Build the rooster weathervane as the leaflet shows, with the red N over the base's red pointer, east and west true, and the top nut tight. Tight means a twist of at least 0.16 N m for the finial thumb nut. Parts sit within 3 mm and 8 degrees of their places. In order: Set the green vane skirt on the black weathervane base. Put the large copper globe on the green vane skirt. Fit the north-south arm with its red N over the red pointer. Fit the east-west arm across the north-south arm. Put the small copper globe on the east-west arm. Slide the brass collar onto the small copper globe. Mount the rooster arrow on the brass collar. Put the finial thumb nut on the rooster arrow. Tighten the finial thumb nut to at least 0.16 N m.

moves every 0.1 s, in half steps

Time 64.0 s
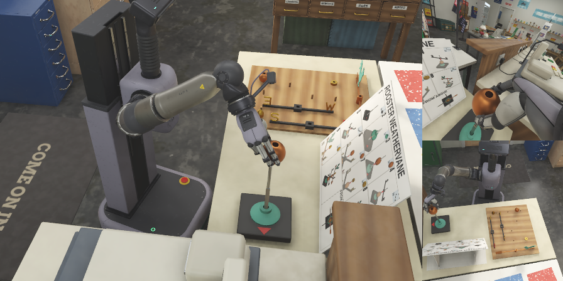C542 R533686443548588502504500400052t512508604i519575608m505570606r492537547e452693484

R497504505497500491500
R497504505497500491500
R497506505497500493500
R498510503499500494500
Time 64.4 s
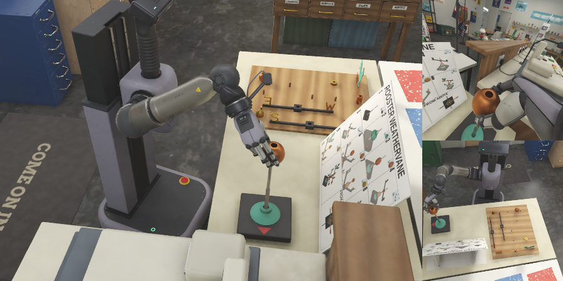C542 R532687444552585501504498400052t512508604i519575608m505570606r492537547e448694482

R499516504
R498524503499500497500
R498532503
R498542503
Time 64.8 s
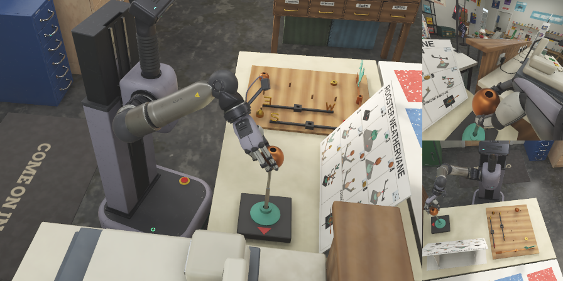C542 R532692444554584500504498400052t512508604i519575608m505570606r492537547e445697480

R498556503
R499572502e473540472
R499582502
R499580502t501511499
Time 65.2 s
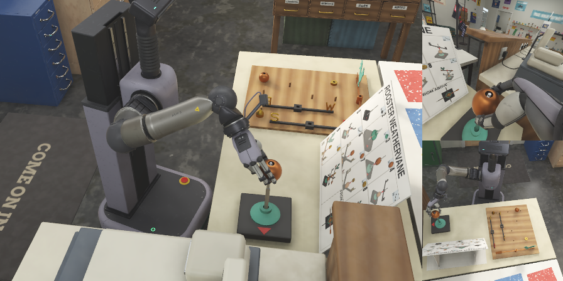C542 R532702444554584500504498400052t512508604i519575608m505570606r492537547e441702476

R501574503
R499572504
R501578503
R499584502
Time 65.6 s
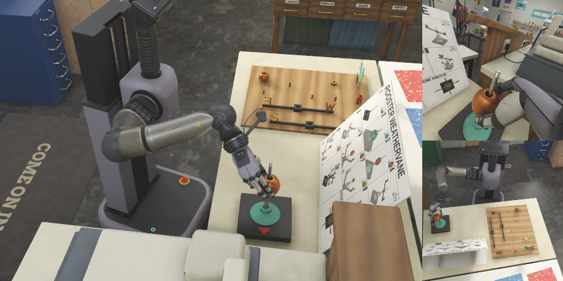C542 R532717444554584500504498400052t513508604i519576608m505570606r492537547e437708473

R499584502
R499572502
R501554503
R501532503
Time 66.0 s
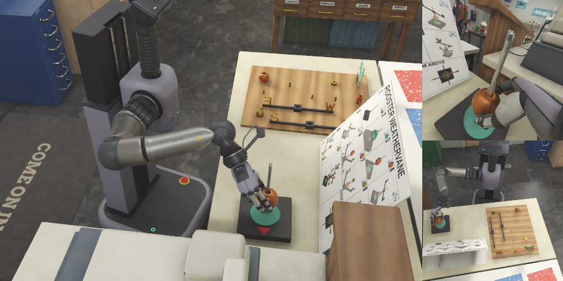C542 R532729444554584500504498400052t513508604i519576608m505570606r492537547e434713471

hold
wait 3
Rt500505500i500501500m500495499
Rt500499500i500501500m500499500
Rt500498500m500501500
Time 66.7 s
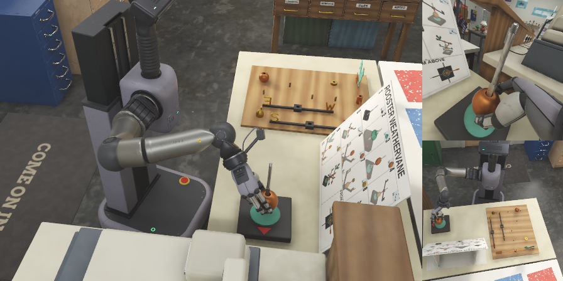C542 R532730444554584501504498400053t513508604i519576608m505570606r492537547e434713470

Rt500497500i500501500m500503500
Rt500497500i500501500m500504500
Rt500490500i500504499m500510500r500499502
Rt500492500i500508498r500499504
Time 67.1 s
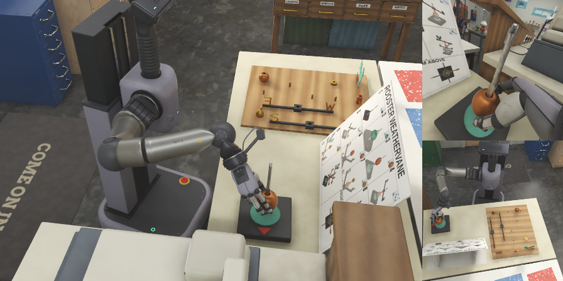C542 R532730444554584501504498400061t513503605i519578608m505575606r492536547e434713470

Ri501509498r500499504
Rm500502499r500499505
Rt499499500i501503499r500499504
Ri500499500r500499504
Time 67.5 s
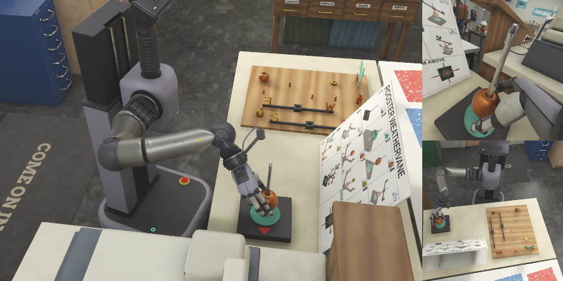C542 R532730444554584501504498400074t513497604i520586605m505581605r492535553e434713470

Ri500496500
R492492502
R478484500
R458470501
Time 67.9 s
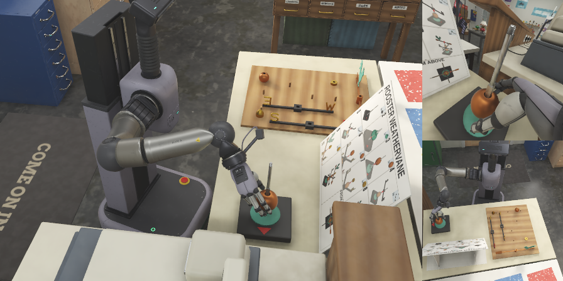C542 R531729444554584501504498400073t512496604i520582606m505581605r492534555e433714470

R440458500
R439448515500502500500t500499500i500501500m500501500e465516498
R459444540
R494446570501504503500t500498500i500503500m500503500
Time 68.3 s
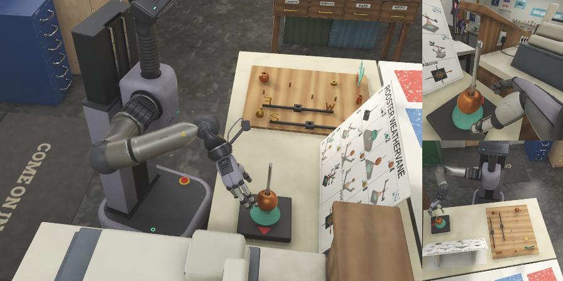C542 R522722446554584500504498400074t512496604i520583605m505582605r492534555e427716470

R531452593501506506500i500502500
R559458610501508506500t500497500i500503500m500504500
R572462616501508506500
R575464618502508504500t500497499i500502499m500503500e588426545
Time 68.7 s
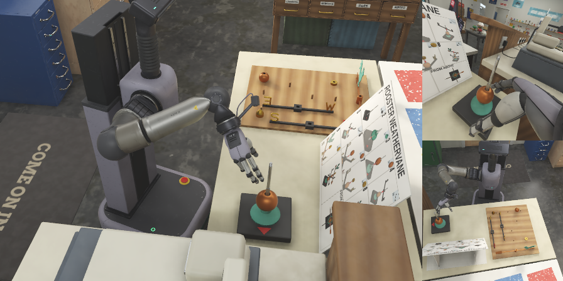C542 R529714462552586498500498400081t512493604i520586605m505586605r492534555e436705474

R575464618502508504500e592432553
R574466612502506504500t500498499i500502499m500503500e592442557
R569468605502506504500e585448560
R556472588t501498500i500505499e571460555
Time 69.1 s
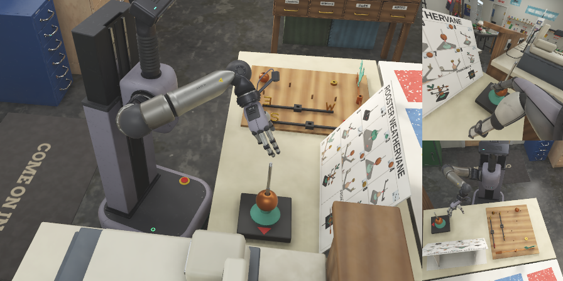C542 R541709480549587497495500400081t512491603i520584606m505589605r492534555e451694484

R542478570502504501500
R528486545
R515492524500502500500
hold
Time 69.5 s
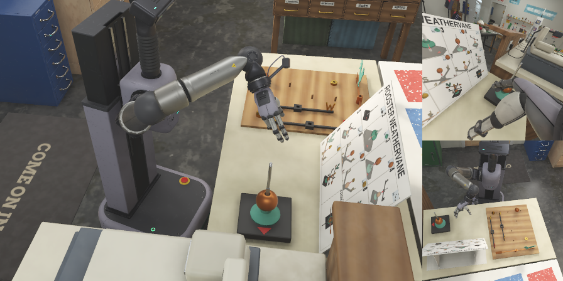C542 R547706489549587497494500400081t513489603i520589604m505589605r492534555e459690490

hold
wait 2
R499496502
R501486503e501488498
R501468503e501472498
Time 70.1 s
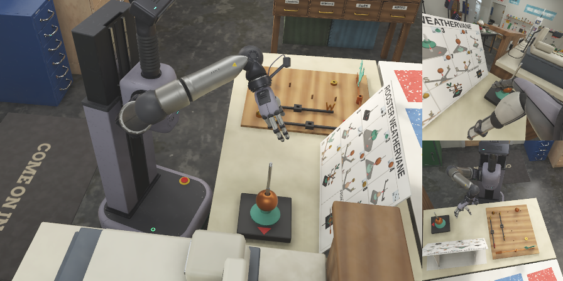C542 R547706490549587497493500400081t513489603i520589604m505589605r492534555e459689490

R501450503e500454500
R499436502e501444503
R499432502e499440504
R499438502e499442502
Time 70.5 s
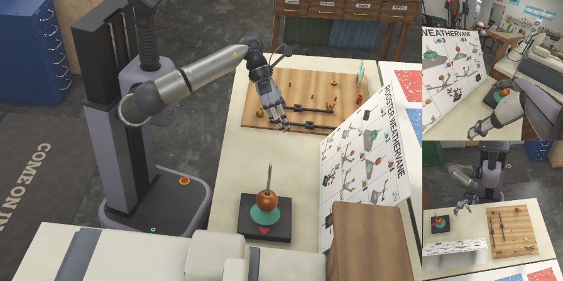C542 R547696490549587497493500400081t513489603i520589604m505589605r492534555e459681491

R501440503e500444500
R501444503e500444500
R501444503e500446500
R501452503e499448497
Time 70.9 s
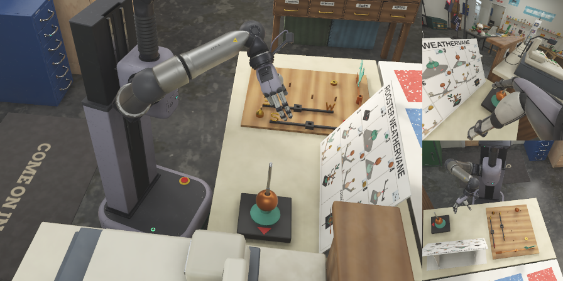C542 R547687490549587497493500400081t513489603i520589604m505589605r492534555e459672491

R501466503e499458494
R499482502
R499494502
hold
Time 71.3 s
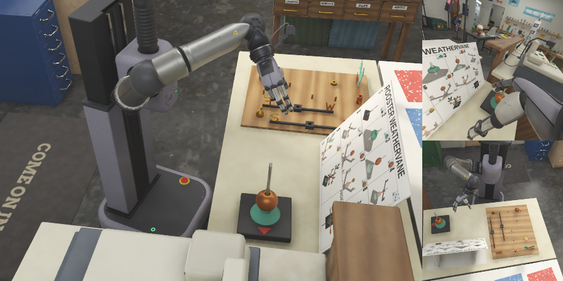C542 R547683490549587497493500400081t513489603i520589604m505589605r492534555e459666490

hold
hold
hold
B505503506
B517510518
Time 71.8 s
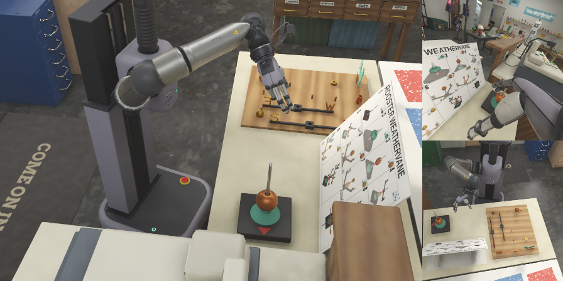C542 R548682491549587498495500400081t513489603i520589604m505589605r492534555e460666490

B531519533
B540524543
B542525544
B536521538
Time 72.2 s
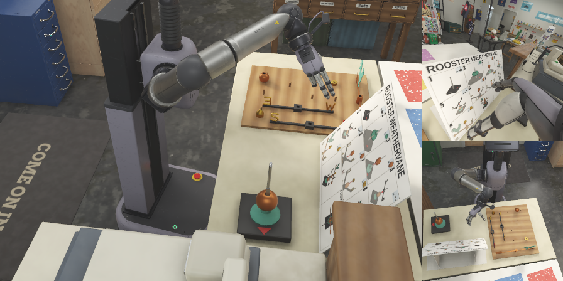C542 R578683508548588503506500400081t513489603i520589604m505589605r492534555e487666496

B523514525
hold
hold
hold
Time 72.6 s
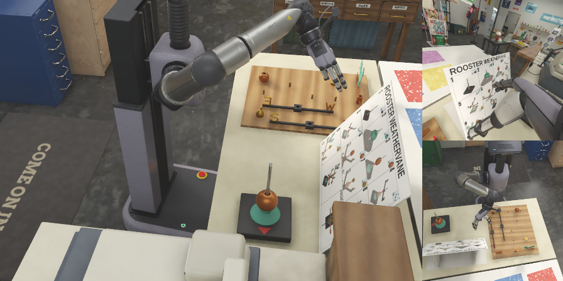C542 R583682513549587505509500400081t513489603i520589604m505589605r492534555e497666499

hold
hold
hold
hold
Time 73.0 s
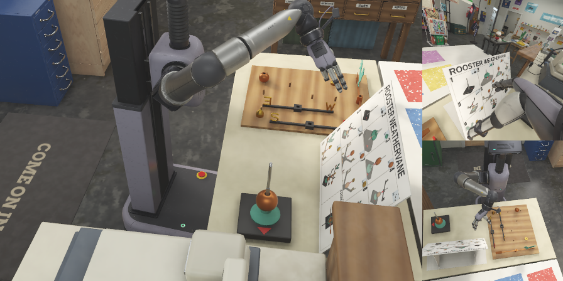C542 R584683513548587505509500400081t513489603i520589604m505589605r492534555e497666499

hold
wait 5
R501504513500498500500
R507516536499496502500e508490517
R515538571498492503500e513478538
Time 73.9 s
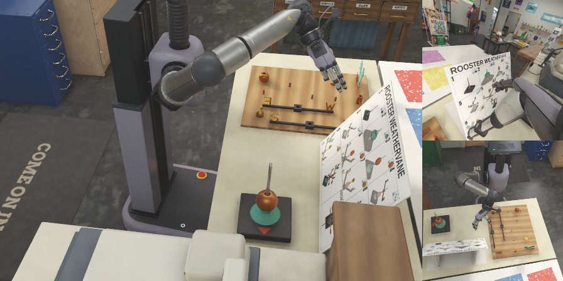C542 R584683513548587505510500400081t513489603i520589604m505589605r492534555e497666499

R519564604497488508500e518464563
R514592625498490511500e520456586
R504618626498494513500e519452604
R491638610500504514500e516454619
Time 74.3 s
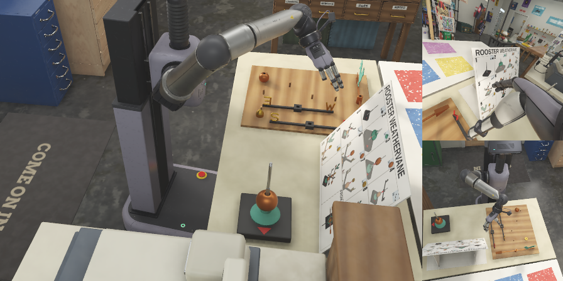C542 R587697533543590506516499401081t513489603i520589604m505589605r492534555e500659512

R477646581501514513500e509458629
R467640545502524508500e503466632
R462622510501534503500e495476629
R461596483499538497500e493486618
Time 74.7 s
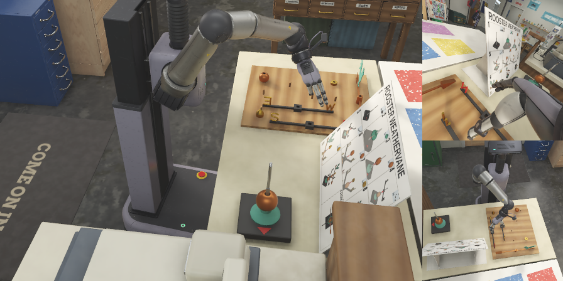C542 R582721543539592502505500400081t513489603i520589604m505589605r492534555e502653534

R466570468498538492500e491494600
R475546466499532490500e492498577
R482526473498522492500e494502552
Re497502527
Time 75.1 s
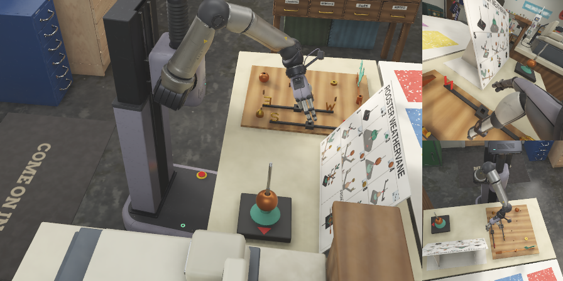C542 R578731537543590494485500401081t513489603i520589604m505589605r492534555e500653548

hold
R498500499500502500500
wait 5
R500500500
hold
hold
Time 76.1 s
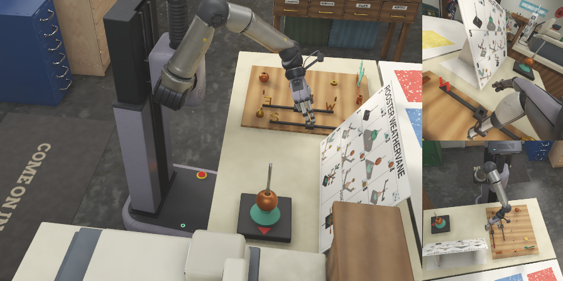C542 R577732536543590493483500401081t513489603i520589604m505589605r492534555e500653549

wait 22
Ri499500500m500498500
Ri497500500m499484498
Ri495500500m499460486
Ri494500500m500452466
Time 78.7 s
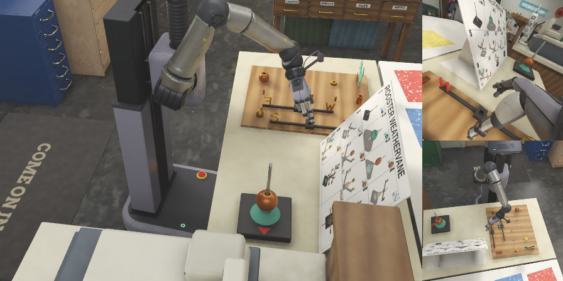C542 R577732536543590493483500401073t513489603i516589604m504561599r492534555e500653549

Rm501465461
Rm501485471
Rm501497487
hold
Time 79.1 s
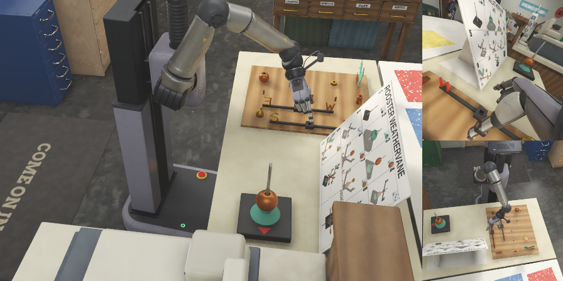C542 R577732536543590493483500401060t513489603i513588604m505537563r492534555e500653549

hold
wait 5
R498516499t499509501i499495501
R499532497t499516501i499488501
R499552497t500515501i500488501
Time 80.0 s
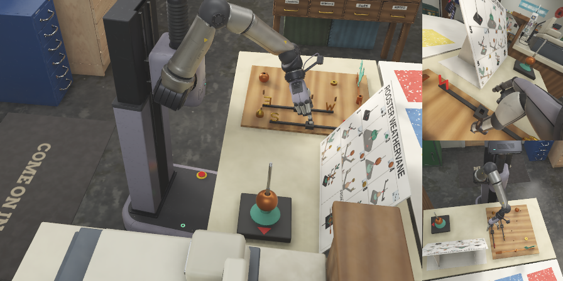C542 R577735536543590493483500401045t512500605i512579606m505537563r492534555e501653550

R499558497t500512500i500492499e532518502
R498556499t500506500i500492499e534518489
R498546499t500507500i500491500e529516488
R500530500t500505500i500495500e519512493
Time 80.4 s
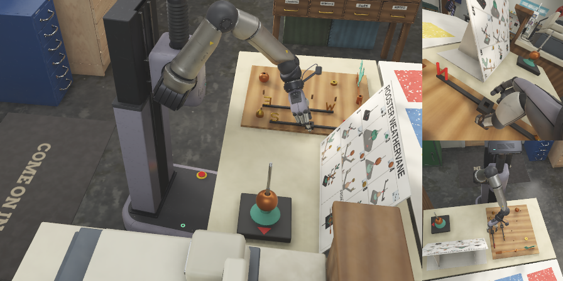C542 R577744535543590493483500401030t513510605i512568605m505537563r492534555e506656550

Ri500496500
Rt500501500i500497500
Rt501506499i501492499m500500498r500500499
Rt501512498i502487498m500500497r500500497
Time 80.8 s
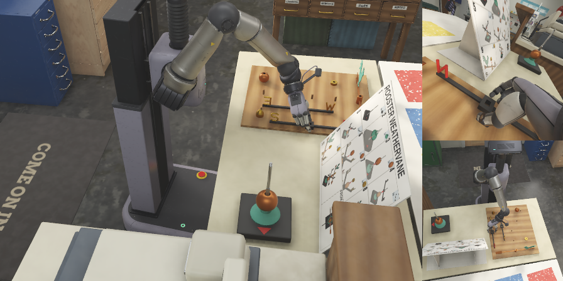C542 R577745535543590493483500401022t513514604i513562605m505537562r492534555e507657549

Rt501518497i502483496
Rt500516497i501485497m500500497
Rt501513497i501488497m500500497r500500498
Rt501513497i501487497r500500498
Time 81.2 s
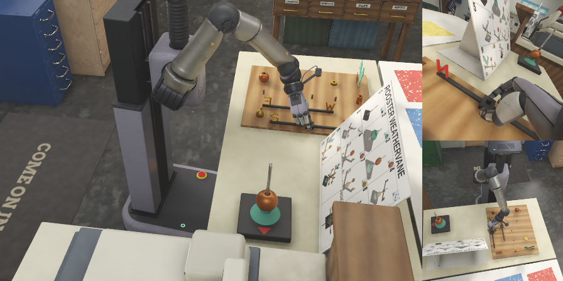C542 R577745535543590493483500401012t513521604i513555604m505537558r492534552e507657549

Rt501514497i502486496m500500497r500500498
Rt501515496r500500498
Rm500500497r500500498
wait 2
R499482502m500501498r500501499
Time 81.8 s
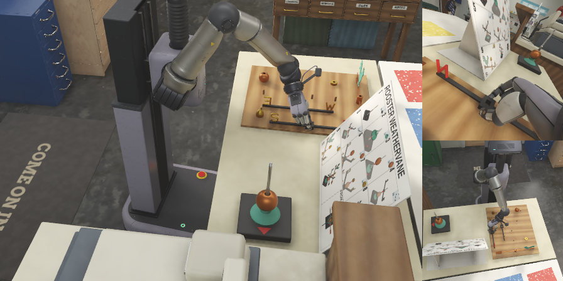C542 R577745535543590493483500401012t513521604i514555605m506537554r492534549e507657549

R499462502
R500432500
R499412502e461474476
R500398500r499501499e456472473
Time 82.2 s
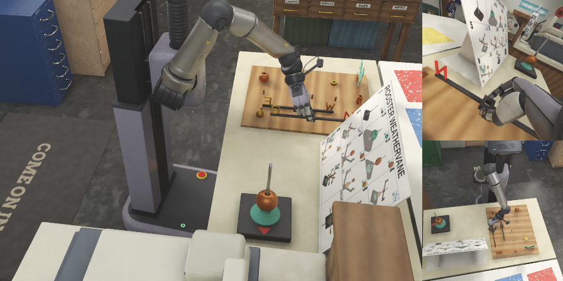C542 R577734536543590493483500401012t513522604i514555605m506538553r492535548e503654548

R500394500e457474474
R497392498500502500500e459478479
R494394494500506500500e460482480
R489396481500512500500e463484483
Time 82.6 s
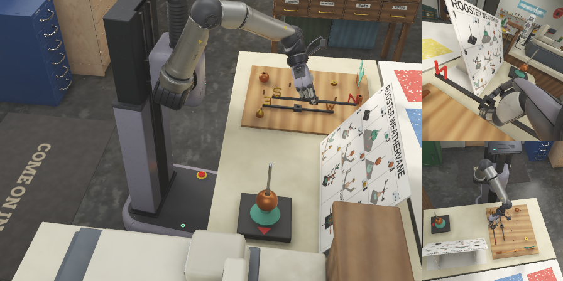C542 R577717535543590492481500402012t513522604i514555605m506538553r491536547e496650543

R482400466500518500500e468486483
R473408443500530500500e471488483
R463420427500540500500e476492482
R457430413500546500500e481494482
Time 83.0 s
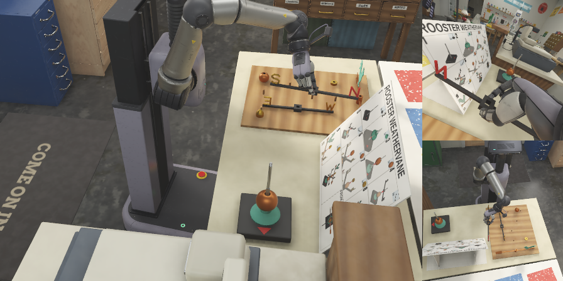C542 R572702525541590485464501407012t512522604i514555605m506538553r491536547e490648540

R455438409499548502500e487496484
R455440409497550501500e492498483
R455444409497550501500
R456450408498550499500
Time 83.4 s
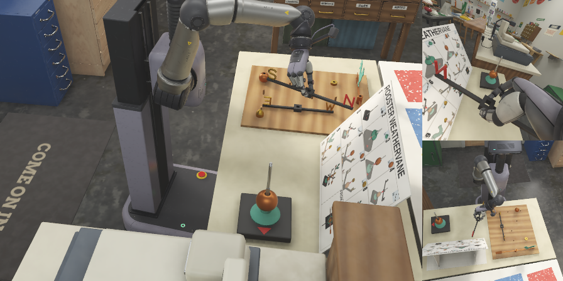C542 R564692509535590474440500420012t512522604i514555605m506538553r491536547e489647537

R454458407500548500500t503515496
R454468404500550500500
R452476403499550502500e512508467
R452486400499550502500e516510465
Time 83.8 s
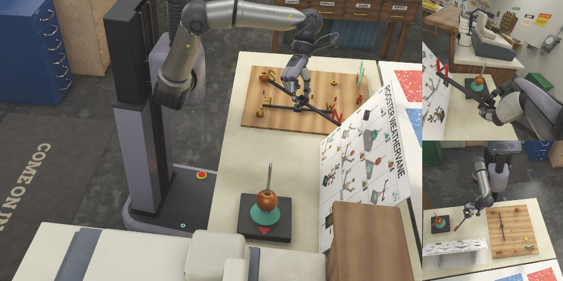C542 R556687492526590465419500441012t513522604i514555605m506538553r491536547e490648533

R451496397499550502500e522510478
R451504397500550500500e531512497
R451506397498548499500e542516506
R451506397497548501500e551524503
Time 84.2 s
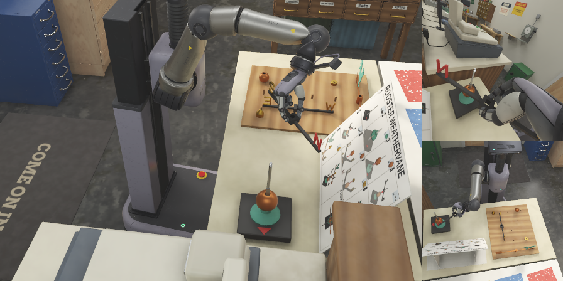C542 R548688474515590460406500466012t514522604i514555605m506538553r491536547e494650531

R451506397497548501500e557532488
R451506397497550501500e555536462
R451506397497548501500
R454506404497546501500
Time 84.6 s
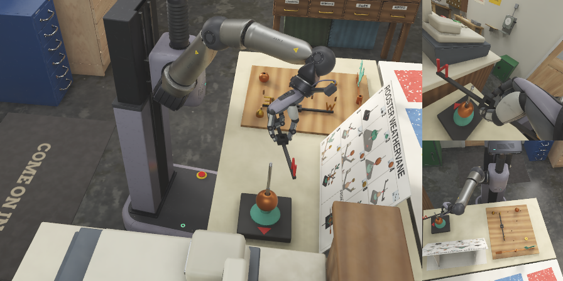C542 R540689456503590457400500494012t514522604i514555605m506538553r491536547e503656526

R457506413500540500500
R467504432498532499500
R475502452498524499500
R485500473497514501500
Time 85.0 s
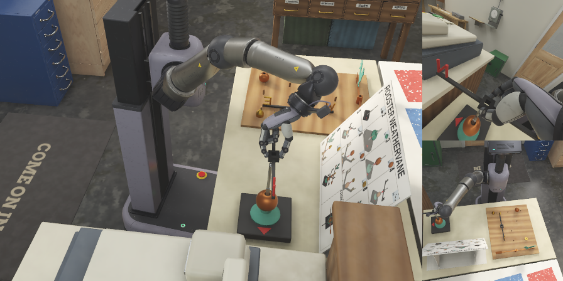C542 R534690445495590457401500512012t514522604i514555605m506538553r491536547e507663514

hold
hold
hold
R499498502500500500500
hold
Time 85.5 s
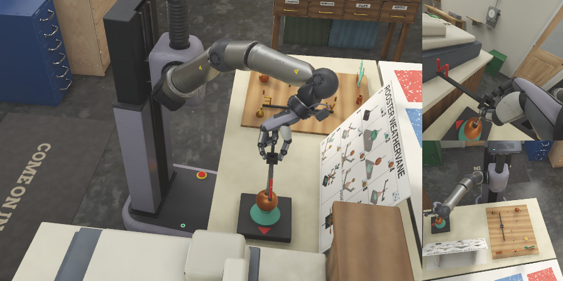C542 R533690444494590456401500514012t514522604i514555605m506538553r491536547e508664513

hold
hold
R499496504
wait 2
R498496506
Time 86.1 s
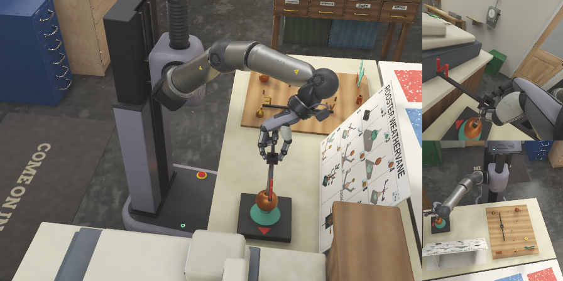C542 R534690444494590456401500514012t514522604i514555605m506538553r491536547e508664512

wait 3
R501496503
hold
R501498503
R498506503502500501500
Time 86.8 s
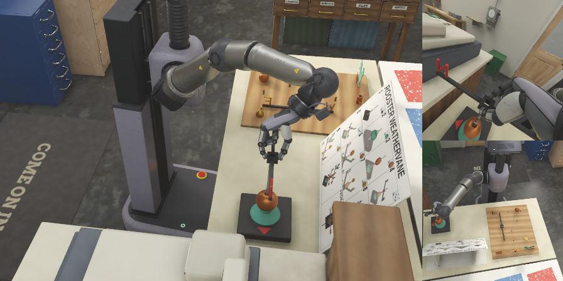C542 R534690444494590456401500514012t514522604i514555605m506538553r491536547e508664513

R497512505501500503500
R497518505
R498522503
R498528503
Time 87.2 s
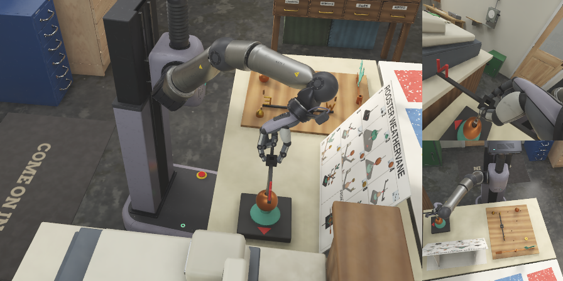C542 R533693444493590457401498514012t514522604i514555605m506538553r491536547e508664513

R499540502
R501556503
R501572503e500502500
R499576504e501502498
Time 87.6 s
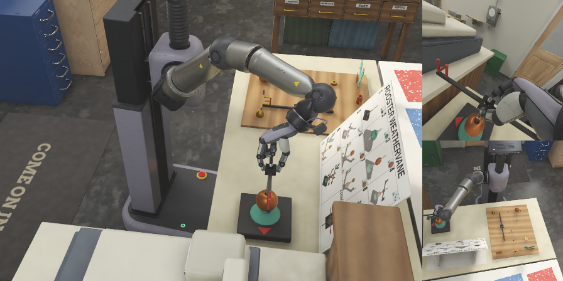C542 R533702444492590457401498514012t514522604i514555605m506538553r491536547e508664514

R498572503
R498556503t501514496i502485495
R498544503
R499536504
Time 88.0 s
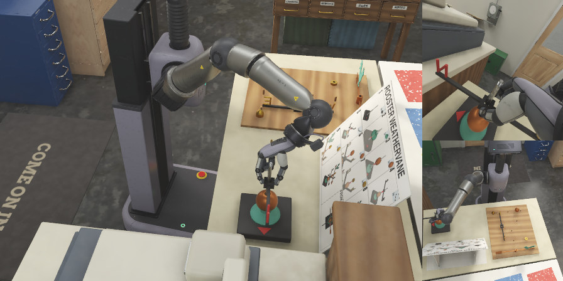C542 R533713444492590457401498514012t513522604i514555605m506538553r491536547e509664514

R499536502
R499536502
R499534502
R501522503
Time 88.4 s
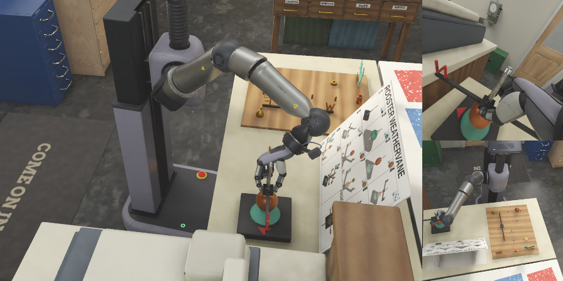C542 R533719444492590457401498514012t513522604i514555605m506538553r491536547e510666514

hold
hold
hold
R499498502
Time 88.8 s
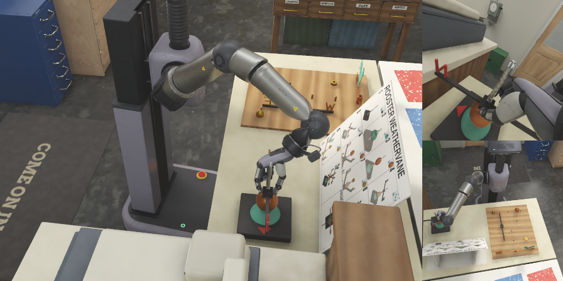C542 R533721444493590457401498514012t513522604i514555605m506538553r491536547e510666514

hold
Rt501507499i500492498
Rt500501500i500500501
Rt500499500i500502500
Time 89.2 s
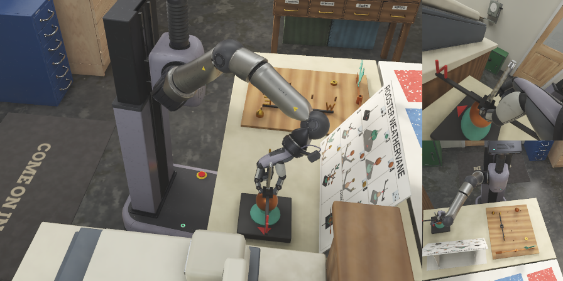C542 R533721444493590457401499514013t513521604i514556605m506538553r491536547e510666514

Rt500498500i501503500
Rt500496500i500503500
Rt500493500i500506500m500499502r500499502
Ri499506500m500499506r501498505
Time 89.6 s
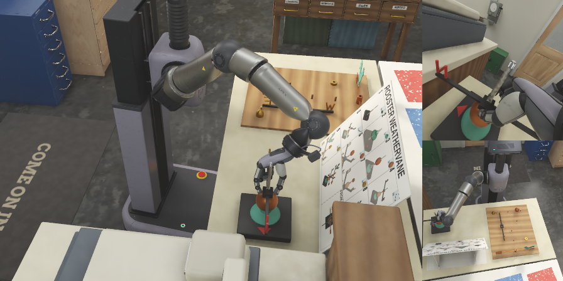C542 R533721444493590457401499514019t513517604i514560605m506537553r491536547e510666514

Ri499505500m500498506r501498506
Ri499503500m500499506r500499505
Rm500500504r500500504
Rm500501503
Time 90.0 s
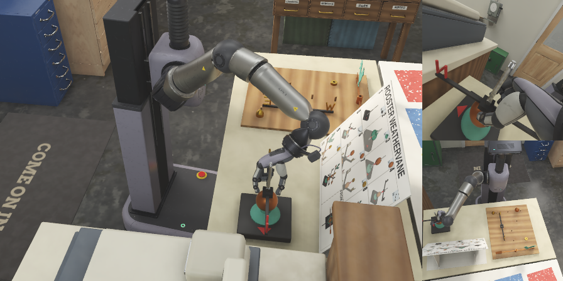C542 R533721444493590457401498514024t513513604i513565605m506536560r492534553e510666514

hold
R501490510
R501478520m500500501
R505462535
